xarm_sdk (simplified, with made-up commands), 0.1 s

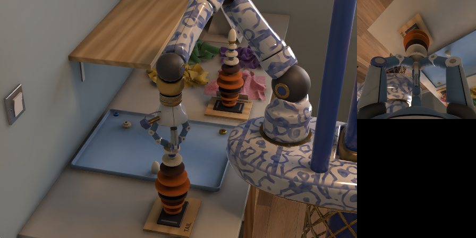R 343 257 260, 0 0 -100, 50 -87 0, 16, tips 0 -16 132, 13 8 131, -15 7 132. Base. Camera -99 1492 1184, 27 -80 -54, -95 -32 -1
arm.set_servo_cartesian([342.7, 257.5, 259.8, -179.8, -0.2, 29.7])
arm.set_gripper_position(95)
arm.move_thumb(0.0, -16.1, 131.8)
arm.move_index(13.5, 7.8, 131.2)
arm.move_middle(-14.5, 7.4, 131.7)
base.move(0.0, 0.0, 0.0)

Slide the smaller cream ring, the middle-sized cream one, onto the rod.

arm.set_servo_cartesian([342.8, 257.6, 258.8, -179.8, -0.2, 29.7])
arm.set_gripper_position(7)
arm.move_thumb(0.0, -10.8, 128.6)
arm.move_index(4.3, 2.8, 124.8)
arm.move_middle(-4.3, 1.8, 124.8)
base.move(0.2, 0.0, 0.0)
